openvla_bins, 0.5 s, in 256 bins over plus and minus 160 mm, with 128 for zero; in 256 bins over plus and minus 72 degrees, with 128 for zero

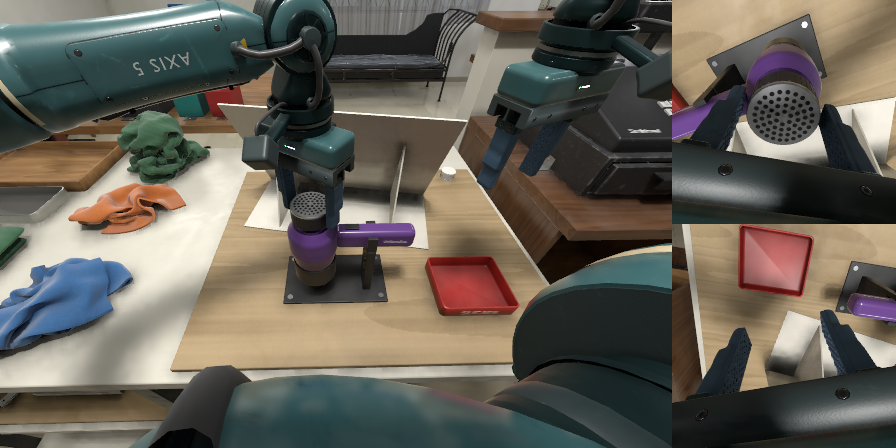R 222 -68 338, 0 71 70, -92 27 -28, 64. L -37 -22 380, 0 71 70, -83 -39 40, 67. Base. Camera 452, 0 -71 -70

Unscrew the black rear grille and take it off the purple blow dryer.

128 128 128 128 129 130 148 128 128 128 128 125 125 107 128 128 128
